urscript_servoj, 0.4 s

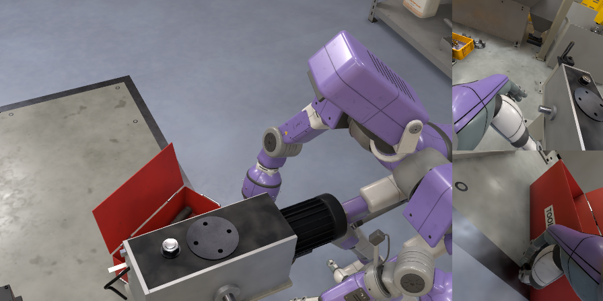R joints 65 35 -89 46 -28 -27 108, 408 -372 37, -13 -29 -95, 99 -2 -13, 7, tips 16 36 124, 24 58 125, 6 58 125, -10 43 56. L joints 58 71 11 144 80 -75 96, 489 177 676, 7 -74 -67, -91 -33 27, 96, tips 15 12 123, 21 -106 124, 4 -106 125, -13 -107 122. Torso joints 5. Camera 959 648 1690, -33 -62 -71, -90 43 4
servoj([1.1304, 0.6195, -1.5570, 0.7964, -0.4905, -0.4751, 1.8920]) # right
rq_move(236) # right
set_thumb([0.016, 0.036, 0.124]) # right
set_index([0.024, 0.058, 0.125]) # right
set_middle([0.006, 0.058, 0.125]) # right
set_ring([-0.010, 0.043, 0.056]) # right
servoj([1.0193, 1.2442, 0.1870, 2.5144, 1.4039, -1.3007, 1.6670]) # left
rq_move(0) # left
set_thumb([0.015, 0.012, 0.123]) # left
set_index([0.021, -0.106, 0.124]) # left
set_middle([0.004, -0.106, 0.125]) # left
set_ring([-0.013, -0.107, 0.122]) # left
set_torso([0.005])

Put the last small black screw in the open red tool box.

servoj([1.2082, 0.8879, -1.6259, 1.3303, -0.2546, -0.7205, 1.6956]) # right
rq_move(255) # right
set_thumb([0.017, 0.048, 0.120]) # right
set_index([0.023, 0.052, 0.123]) # right
set_middle([0.006, 0.052, 0.122]) # right
